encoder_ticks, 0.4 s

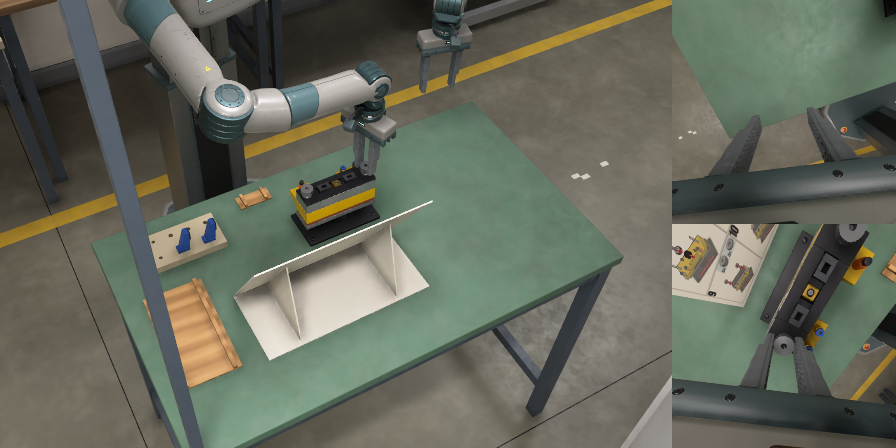R joints 77 9 -95 90 -104 83 166, 564 56 154, 0 0 -100, -99 -13 0, 29. L joints 93 65 -115 119 80 -70 -148, 490 374 187, 0 0 -100, -41 -91 0, 68. Torso joints 902. Base. Camera 1497 -879 1506, -48 43 -77, 65 76 2
2919,2148,963,3075,867,2989,3931,29,3111,2786,744,3403,2963,1247,359,68,902,0,0,2048

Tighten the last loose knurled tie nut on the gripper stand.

2918,2147,965,3073,873,2991,3938,43,3111,2786,744,3403,2963,1247,360,68,902,0,0,2048
